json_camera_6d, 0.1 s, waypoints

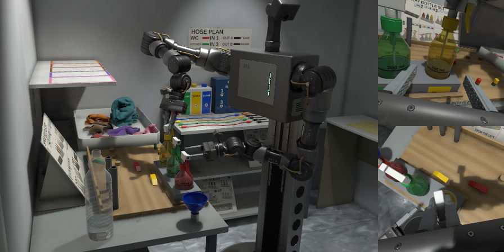R -91 5 1600, -26 95 -17, -88 -16 44, 14. L -3 123 1642, -99 13 -3, -7 -29 96, 88. Base. Camera 695, 2 -96 -29
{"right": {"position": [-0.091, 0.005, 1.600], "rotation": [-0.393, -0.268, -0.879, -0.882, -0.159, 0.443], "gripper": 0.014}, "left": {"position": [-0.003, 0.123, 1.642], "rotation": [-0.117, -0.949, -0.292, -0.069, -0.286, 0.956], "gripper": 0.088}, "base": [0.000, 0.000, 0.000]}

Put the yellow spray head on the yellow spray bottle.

{"right": {"position": [-0.091, 0.008, 1.601], "rotation": [-0.509, -0.291, -0.810, -0.798, -0.195, 0.571], "gripper": 0.000}, "left": {"position": [-0.003, 0.123, 1.641], "rotation": [-0.117, -0.949, -0.293, -0.069, -0.287, 0.956], "gripper": 0.088}, "base": [-0.001, 0.000, 0.001]}
